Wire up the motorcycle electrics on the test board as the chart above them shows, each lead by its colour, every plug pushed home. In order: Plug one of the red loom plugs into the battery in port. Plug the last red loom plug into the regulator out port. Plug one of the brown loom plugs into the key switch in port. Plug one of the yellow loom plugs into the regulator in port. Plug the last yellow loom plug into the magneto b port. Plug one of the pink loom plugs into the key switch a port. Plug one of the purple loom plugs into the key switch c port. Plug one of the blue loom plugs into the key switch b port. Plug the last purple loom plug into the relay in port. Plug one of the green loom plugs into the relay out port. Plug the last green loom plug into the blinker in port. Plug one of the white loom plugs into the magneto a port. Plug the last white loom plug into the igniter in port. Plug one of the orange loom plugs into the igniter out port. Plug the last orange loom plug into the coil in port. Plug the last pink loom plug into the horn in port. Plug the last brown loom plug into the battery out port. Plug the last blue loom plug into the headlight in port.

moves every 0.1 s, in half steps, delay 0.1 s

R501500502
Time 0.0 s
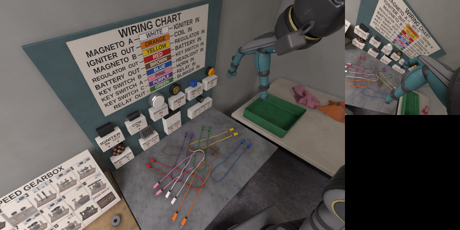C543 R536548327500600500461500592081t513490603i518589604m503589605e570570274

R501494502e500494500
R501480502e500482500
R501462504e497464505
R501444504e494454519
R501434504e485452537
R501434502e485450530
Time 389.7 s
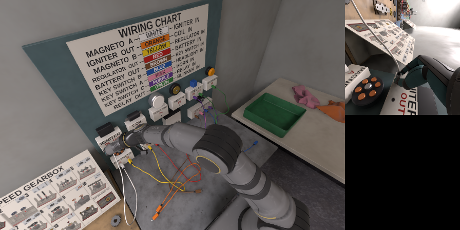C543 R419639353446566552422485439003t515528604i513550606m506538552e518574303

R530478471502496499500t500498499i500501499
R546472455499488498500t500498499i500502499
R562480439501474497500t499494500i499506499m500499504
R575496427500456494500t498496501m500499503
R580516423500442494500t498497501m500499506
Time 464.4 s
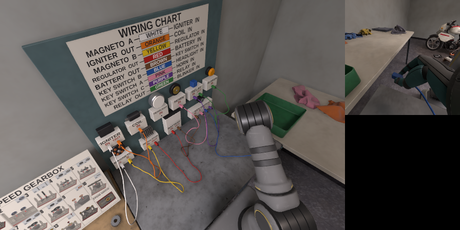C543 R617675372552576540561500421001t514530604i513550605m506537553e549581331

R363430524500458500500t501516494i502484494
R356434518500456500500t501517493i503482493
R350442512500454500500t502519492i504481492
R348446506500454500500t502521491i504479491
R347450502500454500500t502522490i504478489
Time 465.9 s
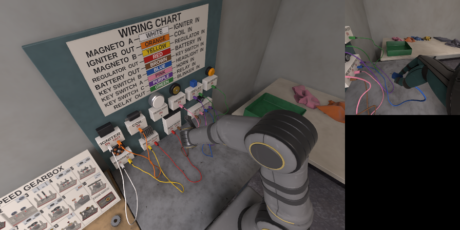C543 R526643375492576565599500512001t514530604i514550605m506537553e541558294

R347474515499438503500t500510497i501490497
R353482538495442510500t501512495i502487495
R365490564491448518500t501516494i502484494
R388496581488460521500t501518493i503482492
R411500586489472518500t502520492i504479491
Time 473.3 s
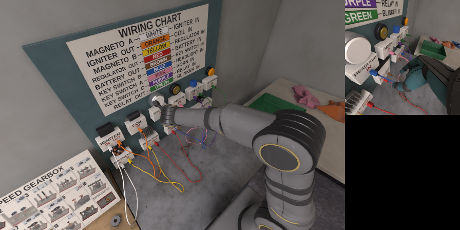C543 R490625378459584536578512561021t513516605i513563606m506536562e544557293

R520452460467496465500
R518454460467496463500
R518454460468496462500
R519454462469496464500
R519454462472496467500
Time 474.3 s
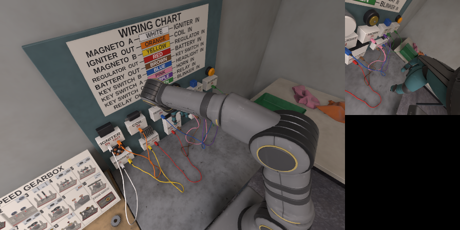C543 R499608362499600501579500562029t513510605i512569606m506536562e542557294

hold
hold
hold
hold
hold
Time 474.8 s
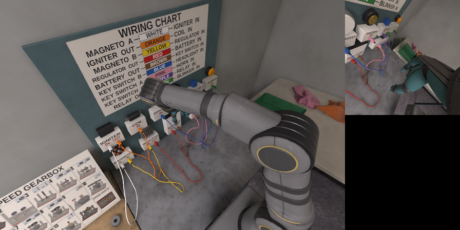C543 R500607361500600500578500562029t513510605i512569606m506536562e542557294

hold
hold
hold
hold
hold
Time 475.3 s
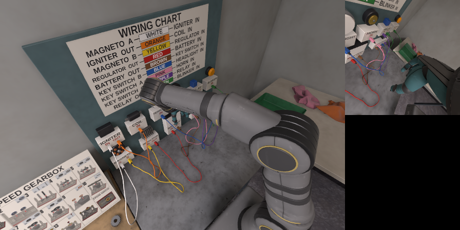C543 R500607361500600500578500562029t513510605i512569606m506536562e542557294

done
